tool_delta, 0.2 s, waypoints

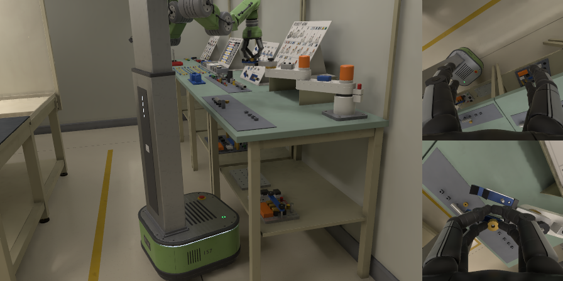R 202 177 1896, 4 100 7, 91 0 -41, 0, tips 18 -8 143, 18 4 141, -18 17 146, -18 -17 146. L -391 204 2210, 0 100 0, 27 0 96, 126, tips 18 74 147, 18 -74 147, -18 -74 147, -18 74 147. Base. Camera 1196, -1 30 95, 100 4 0

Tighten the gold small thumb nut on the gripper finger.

R500501499500500504500t500505497i500492496m500480491r500521490 L500500500 B500500500
